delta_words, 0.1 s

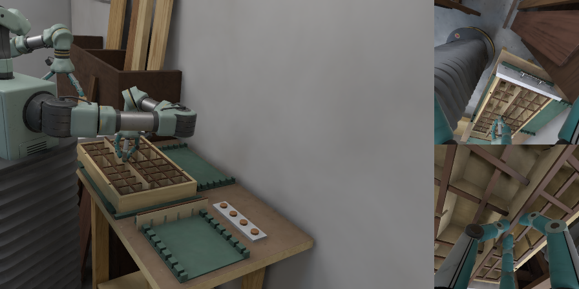R -294 622 1356, -8 100 -5, -82 -10 -56, 21, tips 0 -3 145, 22 15 147, -22 15 146. L -615 451 1578, 1 100 0, 0 0 100, 142, tips 0 109 127, 95 -55 129, -95 -55 129. Base. Camera 715, 4 37 93, 99 -11 0

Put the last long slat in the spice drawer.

R down 1 tipaway 0 close 3t500515490i498486496m502486496 L right 0t500500500i501499499m499499499 B500500500
